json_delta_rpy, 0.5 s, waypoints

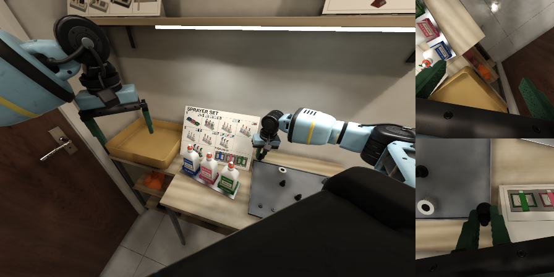R 450 -453 127, 1 0 -100, 46 89 0, 17. L 466 61 406, 0 0 -100, 0 100 0, 110. Base. Camera 107 -32 640, 71 -29 -64, -37 -93 0

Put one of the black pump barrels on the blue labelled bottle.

{"right": {"position": {"x": 79.4, "y": 169.4, "z": 55.1}, "rotation": {"roll": 0.1, "pitch": 0.4, "yaw": 0.0}, "grip": 0.00}, "left": {"position": {"x": 0.6, "y": -0.3, "z": -1.6}, "rotation": {"roll": 0.0, "pitch": 0.1, "yaw": 0.0}}, "base": {"forward": -0.1, "left": -0.1, "turn_left": 0.0}}
